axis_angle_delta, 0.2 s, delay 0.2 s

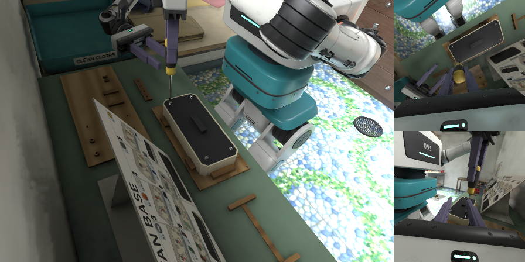R 352 -123 145, -25 97 -7, 97 25 0, 44. L 374 -46 217, 1 0 -100, 41 91 1, 29. Base. Camera 672 467 583, -42 -52 -74, -83 55 9

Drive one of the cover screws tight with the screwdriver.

right position: 0.0 0.0 0.0; gripper: 4.4
left position: 0.0 0.0 0.1; rotation: 0.00 0.00 1.00 41.9; gripper: 0.0
base: 0.0 0.0 0.0
